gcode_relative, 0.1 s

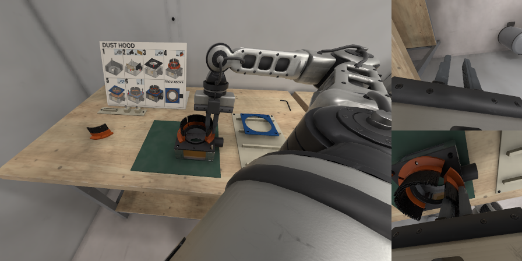R 287 -310 96, -12 16 -98, -78 -63 0, 9. L 358 253 148, 0 0 -100, -36 93 0, 24. Base. Head -44 45. Camera 98 -57 401, 51 -49 -71, -70 -72 0

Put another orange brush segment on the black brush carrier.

T1 G91 G1 X-0.4 Y-0.2 Z-1.1 A-0.4 B0.0 C0.3 S0.1
